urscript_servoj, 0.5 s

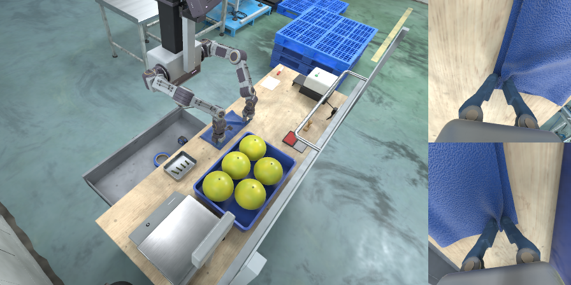R joints 105 10 44 77 49 -22 -110, 458 -136 921, 4 0 -100, 100 -1 4, 4. L joints 108 1 27 68 33 -37 -103, 481 140 924, -1 0 -100, -100 1 1, 6. Torso joints 549. Base. Camera 927 -896 2069, -34 52 -79, 78 62 7
servoj([1.8389, 0.1672, 0.7693, 1.3394, 0.8604, -0.3845, -1.9144]) # right
rq_move(241) # right
servoj([1.8836, 0.0101, 0.4799, 1.1953, 0.5838, -0.6426, -1.8064]) # left
rq_move(235) # left
set_torso([0.549])
set_base([0.000, 0.000, 0.0000])

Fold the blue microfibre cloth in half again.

servoj([1.8457, 0.1778, 0.7742, 1.3718, 0.8619, -0.3698, -1.9013]) # right
rq_move(237) # right
servoj([1.8995, 0.0231, 0.4891, 1.2414, 0.5847, -0.6163, -1.7965]) # left
rq_move(255) # left
